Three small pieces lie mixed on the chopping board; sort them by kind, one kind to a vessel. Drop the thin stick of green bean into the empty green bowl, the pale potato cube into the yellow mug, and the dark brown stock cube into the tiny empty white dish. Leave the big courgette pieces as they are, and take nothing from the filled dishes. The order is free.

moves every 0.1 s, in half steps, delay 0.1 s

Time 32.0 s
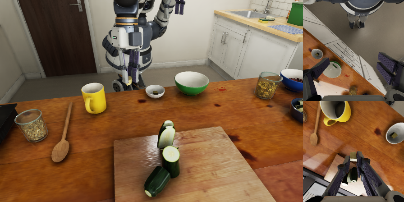C535 R477566386497599483573513567017e487517463 L526540492499600500554501584120e532512552

R384502545509504517500e522512504
R386508544509504519500e512508499
R391514542509504519500e502502498
R401514537509502517500e501504492
R426516528507502513500e505510488
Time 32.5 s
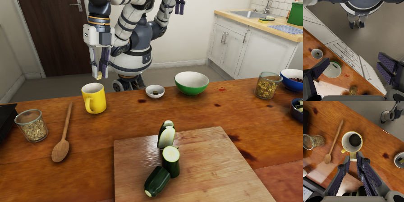C535 R452568396485598489573518566017e489518463 L526540492499600500554501584120e532512553

R453512516e507510488
R477508506
hold
hold
hold
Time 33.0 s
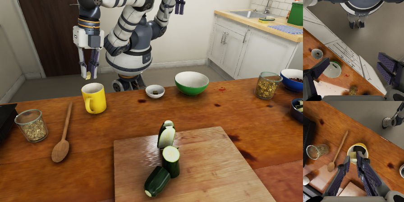C535 R445569398482598491572520566017e489519462 L526540492499600500554501584120e532512553

R502502500
R502510500500500494500
R504520498501500486500
R506536496504500476500e477498480
R506546494504498470500e478504470
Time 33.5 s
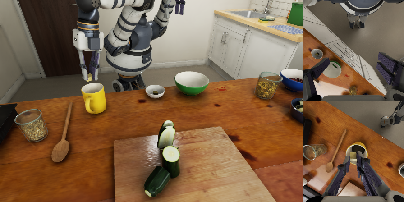C535 R446573398489599492574513566017e487518460 L526540492499600500554501584120e532512553

R504542496504498478500e486508473
R500526498501500490515
R500512500498500498510
hold
hold
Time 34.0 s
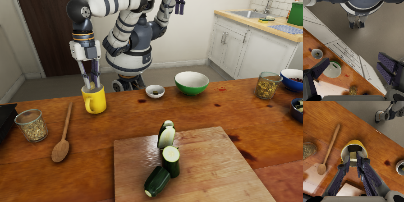C535 R447579397500600493574505567021e485519457 L526540492499600500554501584120e532512552

hold
hold
hold
hold
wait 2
R500492500
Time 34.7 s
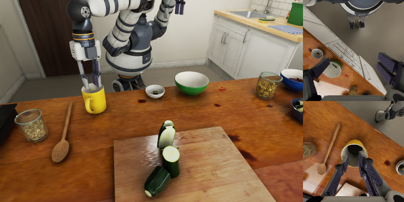C535 R447579397500600493574505567028e485519457 L526540492499600500554501584120e532512552

R500480502
R501458508e501496508
R501440518e509500509
R503428534e510494521
R504426550502500500540e507484537
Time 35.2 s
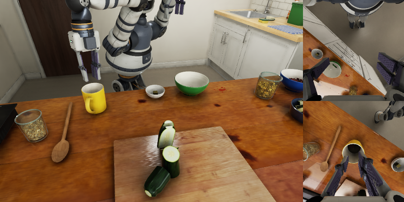C535 R447568400499600492574506567028e486518460 L526540492499600500554501584120e532512552

R505432565502500500540e506480551
R505442569502500500540e508482553
R504458556502500500540e509488543
R501470538502500500540e508496523
R500486520502500500540e508502507
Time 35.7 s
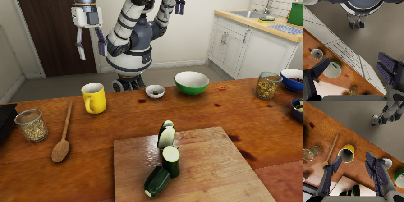C535 R448556414499600492574506567068e488515470 L526540492500600500554501584120e532512552

R501496508502500500540
R500500502500500498540
hold
R498500500500500500500
hold
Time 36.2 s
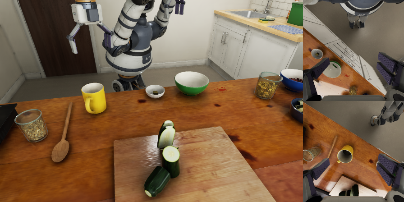C535 R448555415500600493574505567120e488515470 L526540492500600500554501584120e532512552

R502500500
hold
hold
hold
hold
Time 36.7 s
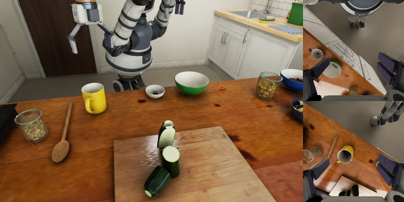C535 R448555415499600493574505567120e489515470 L526540492499600500554501584120e532512552

hold
hold
hold
hold
hold
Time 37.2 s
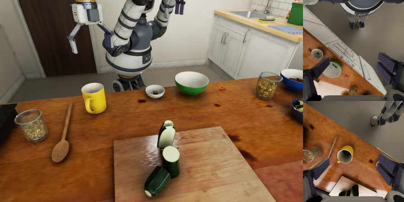C535 R448555415499600493574505567120e489515470 L526540492499600500554501584120e532512552

done
